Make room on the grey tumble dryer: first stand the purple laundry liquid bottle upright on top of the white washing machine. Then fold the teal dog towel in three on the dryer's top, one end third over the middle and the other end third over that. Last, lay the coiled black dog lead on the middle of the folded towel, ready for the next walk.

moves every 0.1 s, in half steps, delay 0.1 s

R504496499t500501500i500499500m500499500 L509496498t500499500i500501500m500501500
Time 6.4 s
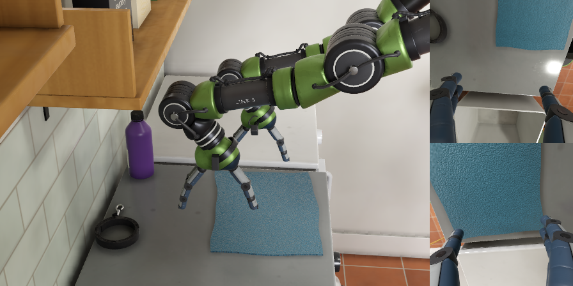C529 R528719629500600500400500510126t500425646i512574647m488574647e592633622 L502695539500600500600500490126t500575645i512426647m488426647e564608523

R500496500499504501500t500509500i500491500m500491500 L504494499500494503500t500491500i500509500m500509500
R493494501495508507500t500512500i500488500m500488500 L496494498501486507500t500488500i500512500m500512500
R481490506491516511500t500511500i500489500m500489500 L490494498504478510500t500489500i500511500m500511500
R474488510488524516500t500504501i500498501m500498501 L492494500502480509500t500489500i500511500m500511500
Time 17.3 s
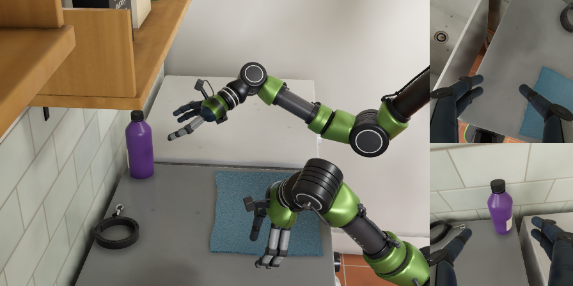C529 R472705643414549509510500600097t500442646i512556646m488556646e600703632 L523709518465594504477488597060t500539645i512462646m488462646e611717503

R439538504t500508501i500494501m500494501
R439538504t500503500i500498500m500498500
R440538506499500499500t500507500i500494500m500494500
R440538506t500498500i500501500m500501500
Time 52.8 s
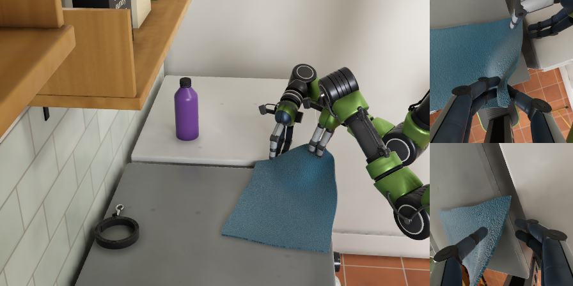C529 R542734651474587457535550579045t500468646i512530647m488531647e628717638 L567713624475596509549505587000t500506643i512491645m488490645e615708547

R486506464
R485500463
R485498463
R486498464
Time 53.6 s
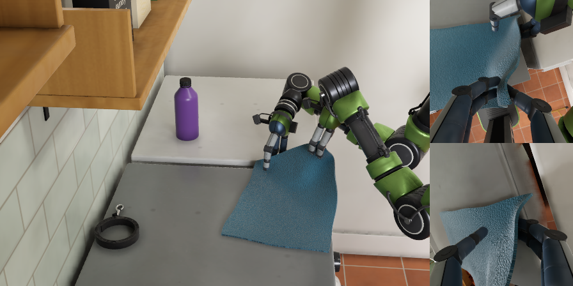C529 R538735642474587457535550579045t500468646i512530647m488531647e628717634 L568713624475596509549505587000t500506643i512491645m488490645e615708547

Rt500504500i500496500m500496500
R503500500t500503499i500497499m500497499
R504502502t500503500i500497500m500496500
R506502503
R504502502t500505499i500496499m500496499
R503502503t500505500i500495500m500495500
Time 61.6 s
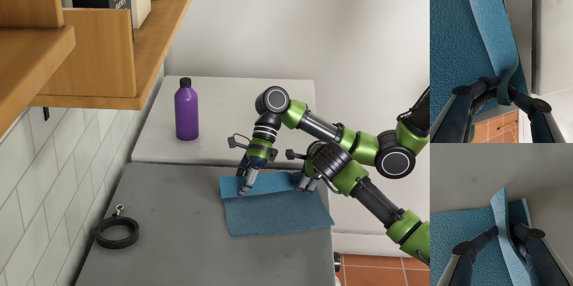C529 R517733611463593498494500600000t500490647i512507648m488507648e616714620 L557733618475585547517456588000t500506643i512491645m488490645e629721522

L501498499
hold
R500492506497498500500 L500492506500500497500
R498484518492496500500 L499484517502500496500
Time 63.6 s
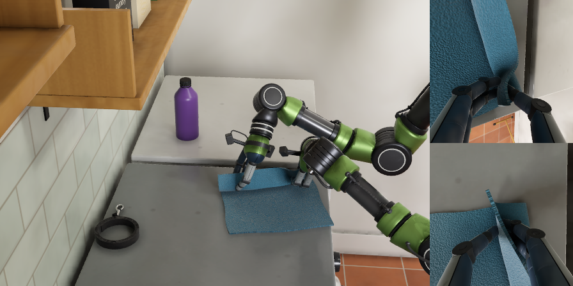C529 R516735619463593498494499600000t500490647i512507648m488507648e615714623 L556734625481585548515454587000t500506643i512491645m488490645e624719526

hold
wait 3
R502498493t500515492i500489494m500488494 L503496494t500494497i500505498m500506497
R503496489t500505496i500499497m500498497 L505494490t500503500i500498500m500499499
R504494483t500490499i500513499m500512499 L505492485t500515502i500488501m500489501
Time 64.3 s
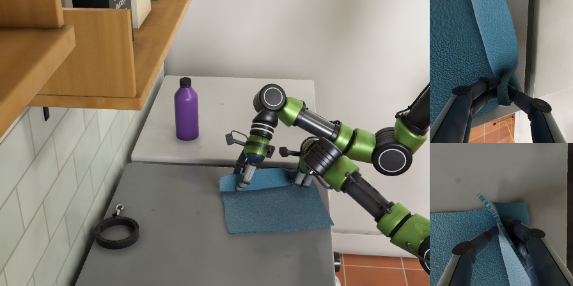C529 R516735619463593498494499600000t500490646i512507648m488507648e615714623 L556734625481586548515454588000t500507643i512491645m488490645e625719526

R505492482t500484499i500518499m500518499 L505492485t500520503i500483502m500484502
R505492482t500482500i500519499m500519499 L504490483t500518502i500484501m500485501
R505490482t500489500i500511500m500512500 L504490483t500510501i500491501
R504488480t500496500m500505500 L504488480m500496500
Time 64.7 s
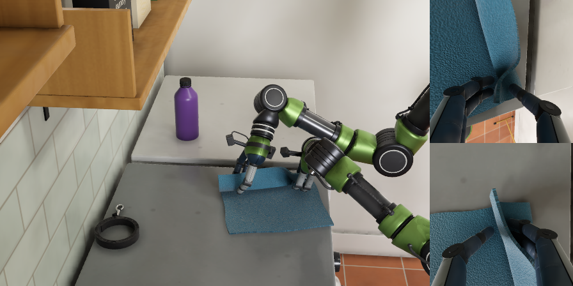C529 R516734616463593498494499600032t500474645i512524646m488524646e615714622 L556733622481586548515454588032t500525645i512476646m488476647e625720525

R505484476 L504486478t500501500m500499500
R505482473 L505482473
R507478472 L507480472
R506468471 L507470472
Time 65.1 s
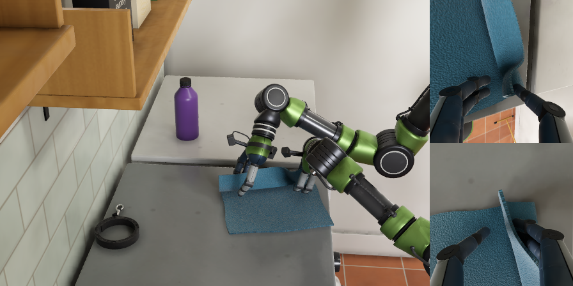C529 R517732612463593498494499600037t500472645i512526647m488526646e615714620 L557731619481586548515454587036t500527646i512474647m488474646e627720523

R507454469 L507460469
R506448468499500501500 L506452468
R507448469 L506452468
R505464479 L505466479
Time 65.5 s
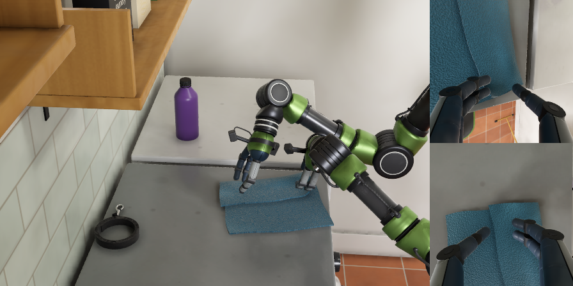C529 R518725607462593498494500600037t500473645i512526647m488526646e613713619 L558724614481585548515454587036t500527646i512474647m488474646e627721522

R503478489 L503482489
hold
hold
hold
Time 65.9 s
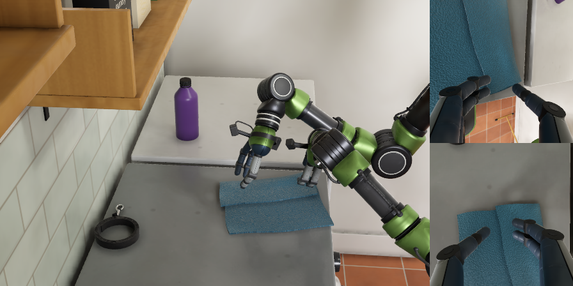C529 R518721605462593498494500600037t500473645i512526647m488526646e612713619 L558721612481586548515454588036t500527646i512474647m488474646e626721522

hold
R503494497 L501494499
R501486499e499484501 L501484499e499486501
R501472499e499472501 L501472499e499472501
R503460500e499458501 L501460499e499458501
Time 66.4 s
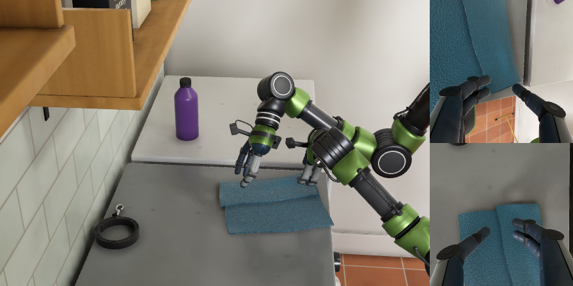C529 R518719605462593498494500600037t500473645i512526647m488526646e612711619 L558719612481586548515454588036t500527646i512474647m488474646e626719522

R504450499e497452500 L504452499e499452501
R504440499e493446501 L503440500e496448504
R501436499e493444501 L503436500e494446505
R501440499500498500500e493444501 L501440499e496446504
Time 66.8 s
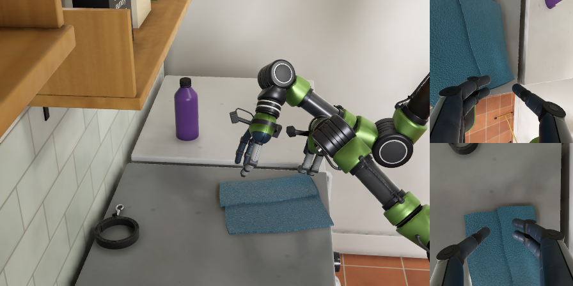C529 R518710605462593498494500600037t500473645i512526647m488526646e612702619 L558709612481586548515454588036t500527646i512474647m488474646e626710522

R501446499e496446501 L501446499e497448503
R501448499e497448500 L501448499e499448501
R501450499e499448501 L501450499e499448501
R501448499e499448501 L503448497e499448501
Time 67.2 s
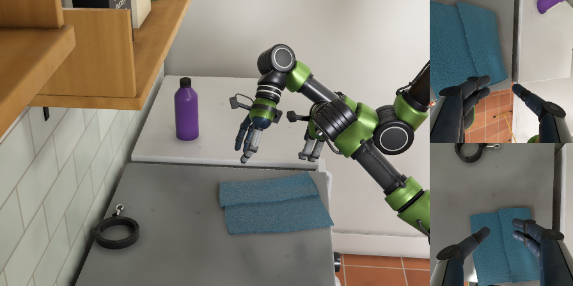C529 R518700605462593497493500600037t500473645i512526647m488526646e612693619 L558700612481586548515454588036t500527646i512474647m488474646e626701522

R501448499e500448500 L503450497e499448501
R501446499e497448500 L501446499e499448501
R501448499e500448500 L501448499e499448501
R503446497e499448501 L501446499e497448503
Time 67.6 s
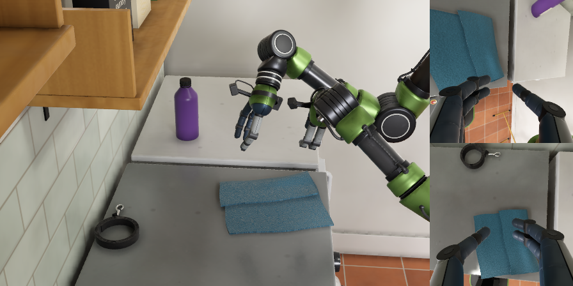C529 R518692605462593497493500600037t500473645i512526647m488526646e612684619 L558691612481586548515454588036t500527646i512474647m488474646e626692522

R504448499e500448500 L503448500e499448501
R504446499e499448501 L503448500e499448501
R503446500e499448501 L503446500e497448503
R501450499e499448501 L503450497e499448501
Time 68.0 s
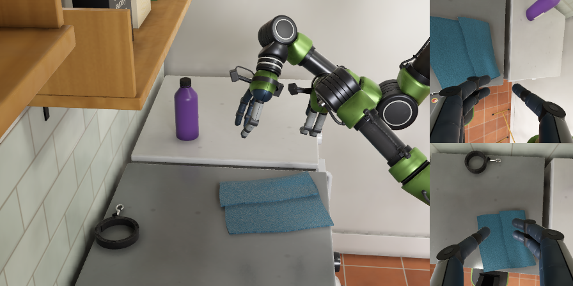C529 R518683605463593497493500600037t500473645i512526647m488526646e612676619 L558683612481586548515454588036t500527646i512474647m488474646e626684522

R501448499e497448500 L503446497e499448501
R501450499e500448500 L503450497e499448501
R501448499e497448500 L501448499e497448503
R501450499e499448501 L501450499e499448501
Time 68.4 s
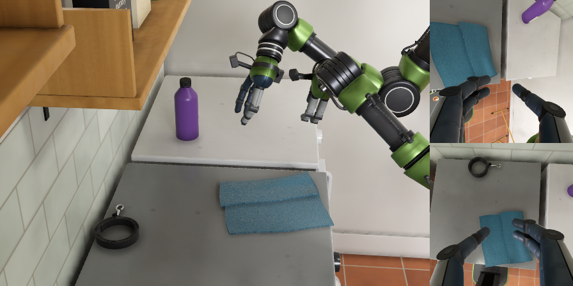C529 R518674605462593497493500600037t500473645i512526647m488526646e612667619 L558674612481586548515454588036t500527646i512474647m488474646e626675522

R501446499e497448500 L501446499e497448503
R503446497e497448500 L501448499e497448503
R503452497e500450500 L501452499e500450500
R503462497e504452499 L501464499e503452497
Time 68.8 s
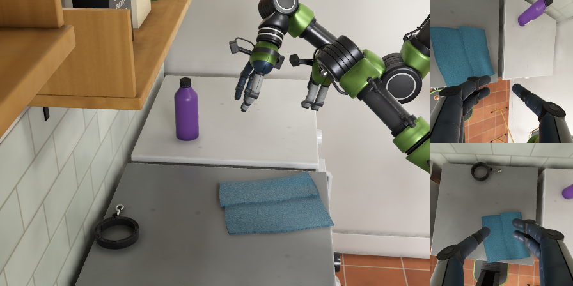C529 R518665605462593497493500600037t500473645i512526647m488526646e612658619 L558665612481586548515454588036t500527646i512474647m488474646e626666522

R503476500e503466500 L503476497e503464497
hold
hold
R501496499
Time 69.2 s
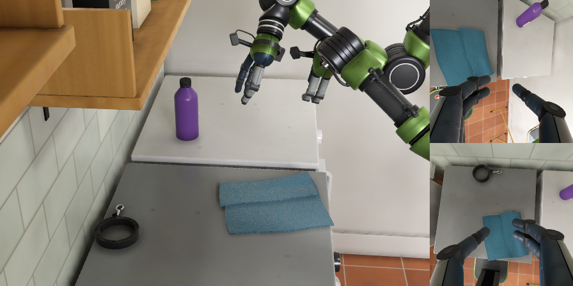C529 R518663605463593497493500600037t500473645i512526647m488526646e613654619 L558663611481586548515454588036t500527646i512474647m488474646e627662521

hold
L503496500
hold
R506506500t500494500i500506500m500506500 L502500493t500504500i500496500m500496500
R514528506501496499500t500485500i500515500m500515500 L500510470499496499500
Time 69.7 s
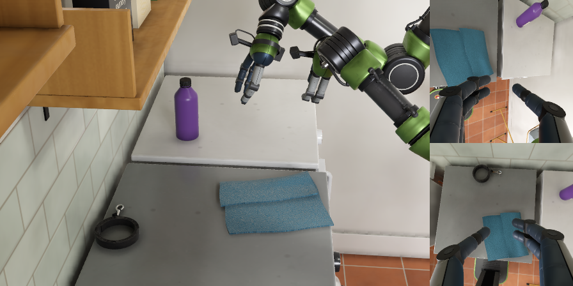C529 R518662605462593497493500600037t500472645i512526647m488526646e613654619 L558662612481586548515454588036t500527646i512474647m488474646e627662521

R524556511503492497500t500482500i500519500m500519500 L497522443500494497500t500504500i500496500m500496500
R535586517506486495500t500486500 L494536413502490496500
R544608519506482492500i500508500m500508500 L490548395503488494500
R553618516507478490500 L485558386502486493500
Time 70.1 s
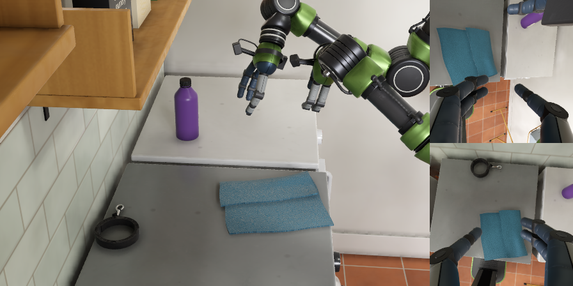C529 R522673607465593497488498599071t500455645i512544647m488544647e619657619 L557667602481586548511454588044t500531646i512470647m488470646e632664515

R560622510507476490500 L479566389502486493500
R567620499510472491500 L472576398502484493500
R573616488512470489500 L464586408503484492500
R579610477512466486500 L458594422500484492500
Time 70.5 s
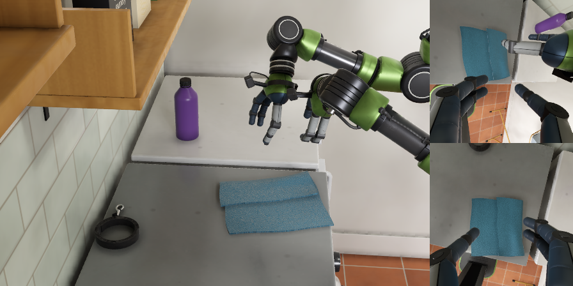C529 R532694609470595497473495596074t500454645i512545647m488545647e628661618 L553679583480586548501452588045t500532646i512470647m488470646e640665508

R584604467513464485500 L452602436500486492500
R587596458513462485500 L445608452502486493500
R589590449513462485500 L439610466502486493500
R590584442513460485500 L436612480500486494500
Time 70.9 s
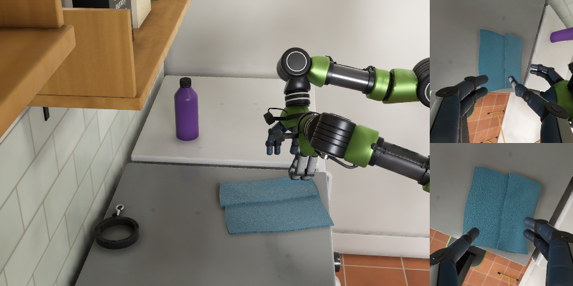C529 R546712603479598499453490588074t500454645i512545647m488545647e637663616 L544696572481586547491450586045t500532646i512470647m488470646e638665508

R590582439515460484500 L435610489500486494500
R590578439515460484500 L438608494502488496500
R585570444513464485500 L442598496502488496500
R569556453509470489500 L453578497
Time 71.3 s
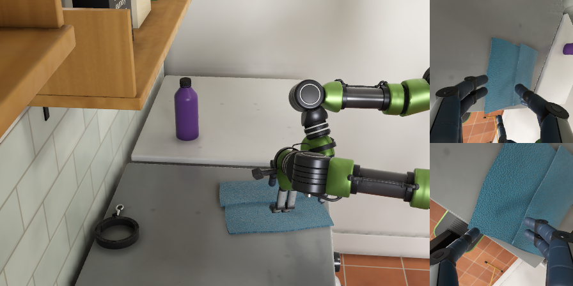C529 R562727593488599504432489573074t500454645i512545647m488545647e643664613 L533716570481586547483450585045t500532646i512470647m488470646e628663510

R550540468506480492500 L468556497499494499500
R528520483 L485530498
R513508493500496497500
hold
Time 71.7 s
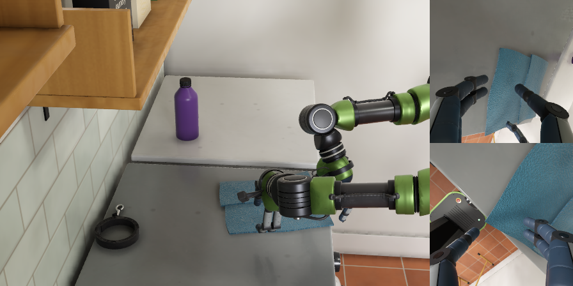C529 R570734588492599507424489564074t500454645i512545647m488545647e645665613 L527725570481587546479450584045t500532646i512470647m488470646e623662511

hold
hold
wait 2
R500500500 L503498503
hold
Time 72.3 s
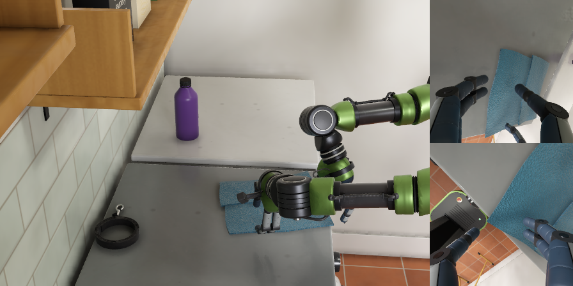C529 R570734587492599506424490564074t500454645i512545647m488545647e645664613 L527725570480587546479451584045t500532646i512470647m488470646e623662511

hold
R501498501
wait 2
R505516490503500503500
R506532483507498507500
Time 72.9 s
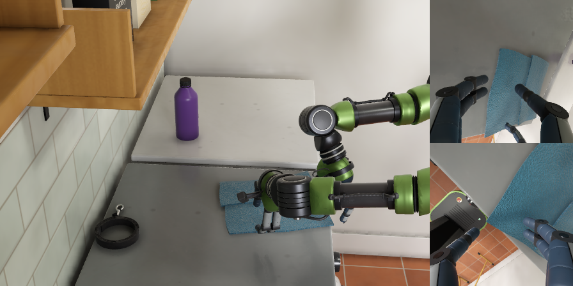C529 R569734588492599506424490564074t500454645i512545647m488545647e644664613 L527725570480587546479451585045t500532646i512470647m488470646e623662511

R508538482509498510500
R507530490512498513500t500503500i500497500m500497500
R510520496513500518500t500504500
R516516499516500521500
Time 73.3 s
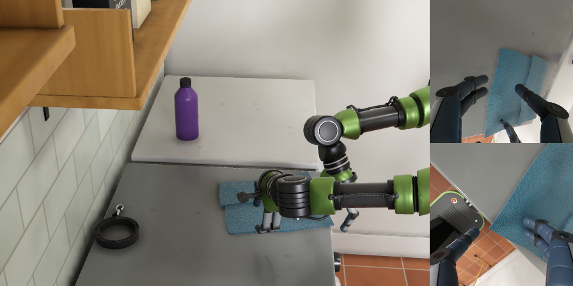C529 R570740585486598512424482562072t500455645i512544647m488545647e647665612 L527725570480587546479451584045t500532646i512470647m488470646e623662511

R518512499517500522500t500503500
R520512501519500523500t500506500i500494500m500494500
R520510501519500523500t500502500i500495500m500495500
R518510502519500523500t500505500i500495500m500495500
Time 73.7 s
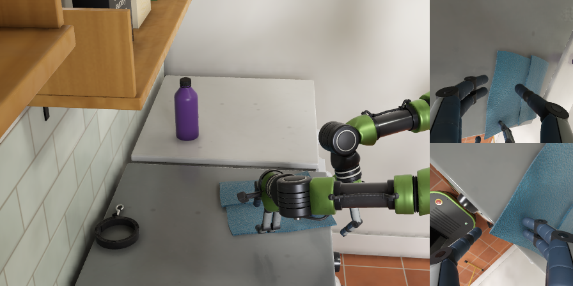C529 R572742586473594523428465559066t500460645i512543647m488543647e654665614 L527725570480587546479451584045t500532646i512470647m488470646e623662511

R513506502515500519500i500495500m500495500
R504502504511500515500t500505500i500495500m500495500
R498500504508500512500t500505500i500495500m500495500
R496500504507500510500t500505500i500495500m500495500
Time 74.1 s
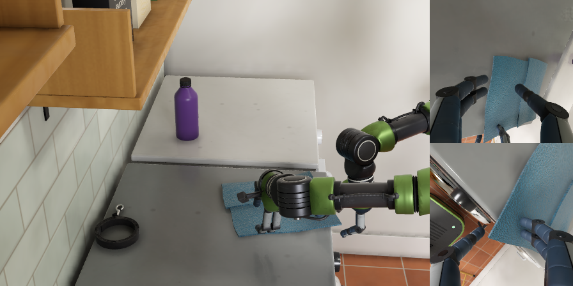C529 R574742586463588531432452556057t500464645i512538647m488539647e658665616 L527725570480587546479451584045t500532646i512470647m488470646e623662511

R496500504508500509500t500505500i500495500m500495500
R496500504507500507500t500505500i500495500m500495500
R496498504508500509500t500503500i500495500m500495500
R496498504t500505500i500495500m500495500
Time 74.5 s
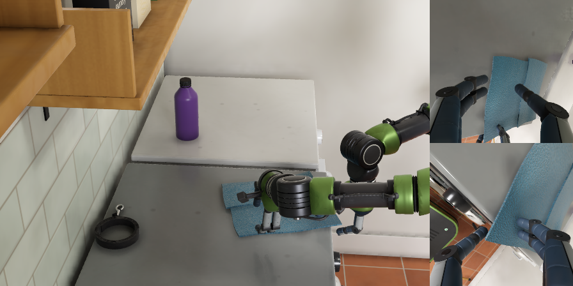C529 R573742587459584535435446553047t500470645i512533647m488534647e659665616 L527725570480587546479451584045t500532646i512470647m488470646e623662511

R497494506499500499500i500495500m500495500
R496492504489500488500t500505500i500495500m500495500
R496488504484500482500t500504500i500495500m500495500
R496488504481500479500t500504500i500495500m500495500
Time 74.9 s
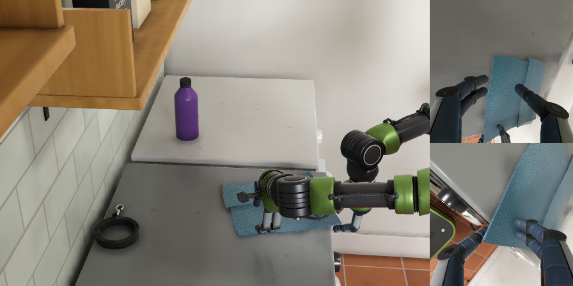C529 R572742588460586533434448554037t500475645i512528647m488529647e658665615 L527725570480587546479451584045t500532646i512470647m488470646e623662511

R497490506483500478500i500495500m500495500
R497490506481500477500t500504500i500494500m500494500
R497492506478500474500i500494500m500494500
R496492504476500471500t500504500i500494500m500494500
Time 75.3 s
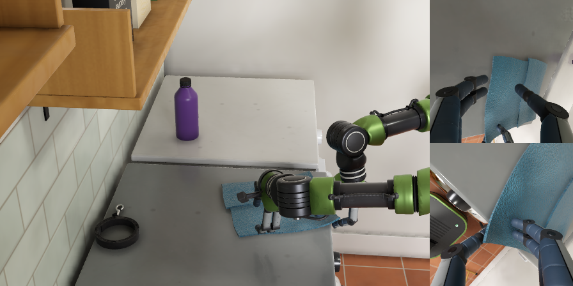C529 R571740588472593523428463559028t500479645i512524647m488525647e653665614 L527725570480587546479451584045t500532646i512470647m488470646e623662511

R496492504474500469500i500494499m500494499
R495492507475500466500t500501500i500493499m500493499
R495494507475500466500t500501499i500498499m500498499
R495496507476500468500t500506498i500495499m500495499
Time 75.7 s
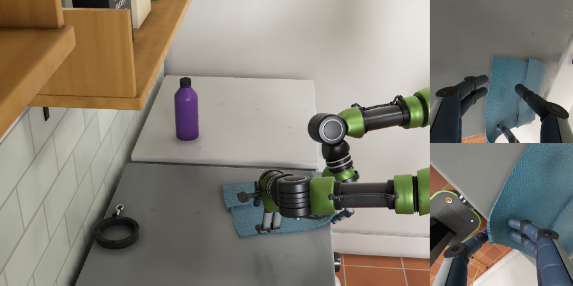C529 R570738589489599509423486563021t500481646i512519647m488520647e644664613 L527725570480587546479451585045t500532646i512470647m488470646e623662511

R498498504483500478500t500508497i500495498m500495498
Rt500508497i500494498m500494498
R503500500t500507498m500495499
Rt500506498i500496499m500495499
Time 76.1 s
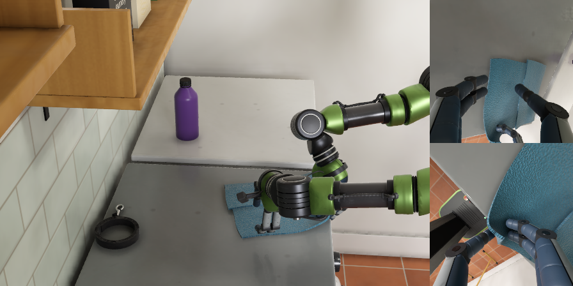C529 R569738589501600499423501563012t500486643i512515645m488517645e639664613 L527725570480587546479451585045t500532646i512470647m488470646e623662511

Rt500506498i500496499
Rt500506498i500495499m500494499
Rt500506498i500495499m500494498 L500500500
Rt500504499m500496499
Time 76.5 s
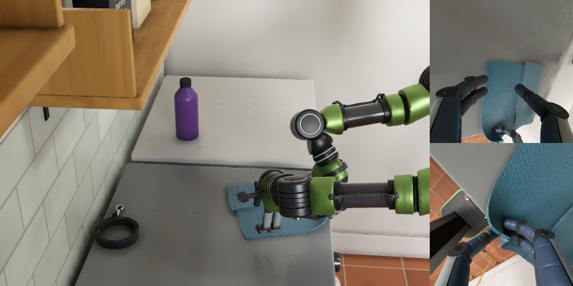C529 R570738589501600499423501563005t500491642i512512644m488513645e639664613 L527725570480587546479451585045t500532646i512470647m488470646e623662511

Rt500501501i500499501m500498500
Rt500498502i500501501m500500501
Rt500497502m500501501
Ri500501501
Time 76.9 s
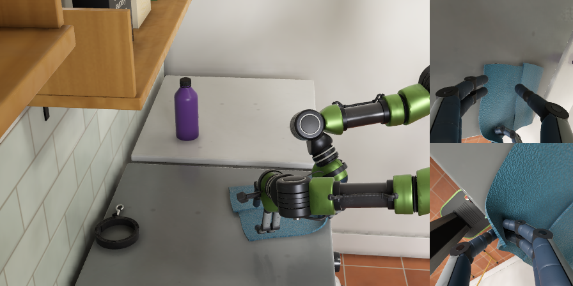C529 R570738589501600499423501563004t500490644i512511645m488512645e639664613 L527726570480587546479451584045t500532646i512470647m488470646e623662511

hold
Rt500499501i500502502m500501501
Rt500499501i500502501
Rt500501500i500501500m500500501
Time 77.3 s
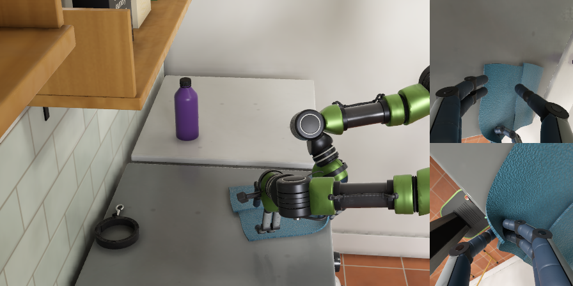C529 R570738589501600499423501563006t500489645i512511646m488513646e639664613 L527726570480587546479451584045t500532646i512470647m488470646e623662511

Rt500506498i500497499m500496499
Rt500510496i500493498m500493498
Rt500511495i500492498m500492497
Rm500493498
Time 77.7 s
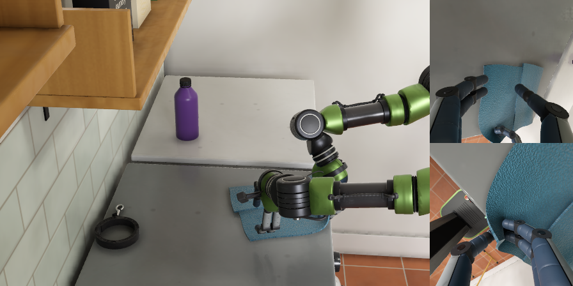C529 R570738589501600499423501563001t500492644i512510645m488510645e639664613 L527726570480587546479451585045t500532646i512470647m488470646e623662511

Rm500493498
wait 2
R499478501500502500500t500510496 L509498495501498499500
R493454504499506501500i500493498 L516500491501496499500
R488442505497514508500i500492497 L520500487501494499500
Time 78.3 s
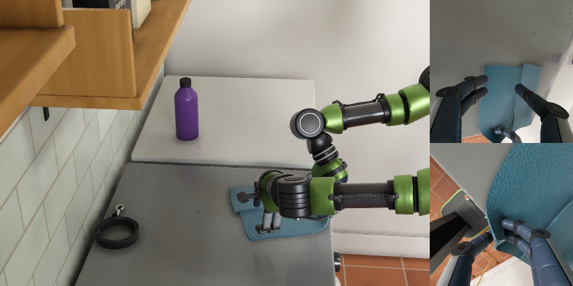C529 R569735590501600499423501564000t500492644i512510646m488509645e639664613 L528726570480587546478450584045t500532646i512470647m488470646e624662511

R490444507495524513500 L522500488501494499500
R491454505494534517500 L520502487501494499500
R491460505492538518500m500493497 L522506488
R493464504492542518500 L516510491500496500500
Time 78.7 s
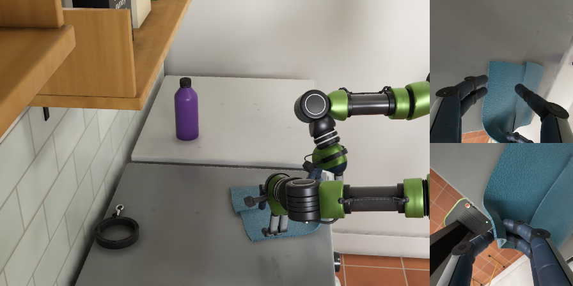C529 R567726590492600496435498576000t500493644i512510646m488510646e646665614 L531726567480586546475450583045t500532646i512470647m488470646e628664509

R493466504492542521500 L513516493
R493466504492540521500 L509520498
R493468504493538520500 L507522499
R496474504495530515500 L506520500
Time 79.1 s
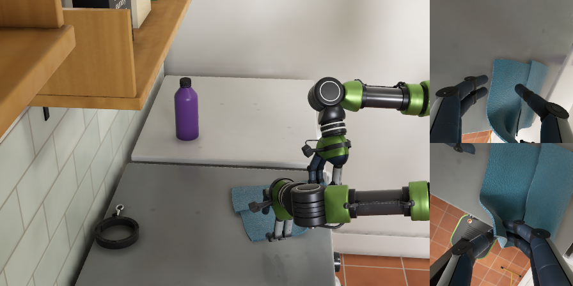C529 R565720591480598495456495590000t500493644i512510646m488510646e655665615 L533729567479586546474450583045t500532646i512470647m488470646e630664509

R497480503495524513500 L503518500
L503512500
hold
L503502500
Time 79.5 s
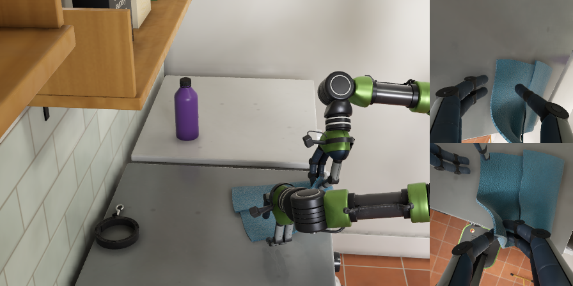C529 R564718592474596496466495594000t500493644i512510646m488510646e659665616 L533732567479586546474450583045t500532646i512470647m488470646e629664509

hold
hold
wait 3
R502486514
R502472528
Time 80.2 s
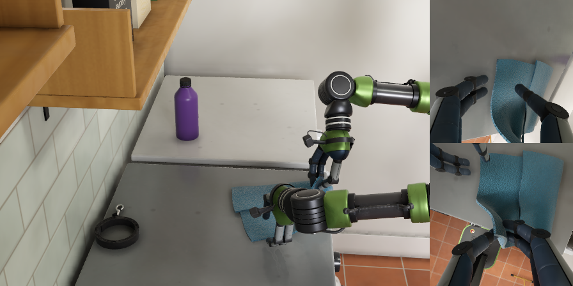C529 R564718592474596496466495594000t500493644i512510646m488510646e659665616 L533732567479586546474450583045t500532646i512470647m488470646e629664509

R503462538
R503464538
R503474527
hold
